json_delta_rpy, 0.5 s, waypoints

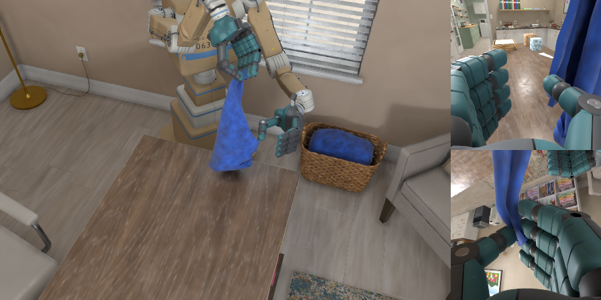R 769 -192 1315, 66 12 -74, -21 98 -3, 0, tips 0 -26 177, 43 0 182, 14 0 182, -14 0 182, -43 0 182. L 831 -100 1018, 50 -87 2, -87 -50 0, 51, tips 0 40 180, 43 -37 184, 14 -37 184, -14 -37 184, -43 -37 184. Camera 1728 -751 2145, -61 31 -73, 45 89 0

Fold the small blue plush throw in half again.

{"right": {"position": {"x": 0.0, "y": -0.2, "z": 0.2}, "rotation": {"roll": -0.1, "pitch": 0.0, "yaw": 0.1}, "thumb": {"thumb_x": 0.0, "thumb_y": 15.8, "thumb_z": -5.6}, "index": {"index_x": 0.0, "index_y": -6.6, "index_z": -3.5}, "middle": {"middle_x": 0.0, "middle_y": -6.4, "middle_z": -3.6}, "ring": {"ring_x": 0.0, "ring_y": -6.6, "ring_z": -3.5}, "little": {"little_x": 0.0, "little_y": -6.6, "little_z": -3.5}}, "left": {"position": {"x": -0.2, "y": -0.2, "z": -0.3}, "thumb": {"thumb_x": 0.0, "thumb_y": -0.5, "thumb_z": -0.1}, "index": {"index_x": 0.0, "index_y": 0.7, "index_z": 0.1}, "middle": {"middle_x": 0.0, "middle_y": 0.7, "middle_z": 0.1}, "ring": {"ring_x": 0.0, "ring_y": 0.7, "ring_z": 0.1}, "little": {"little_x": 0.0, "little_y": -0.7, "little_z": 0.0}}}
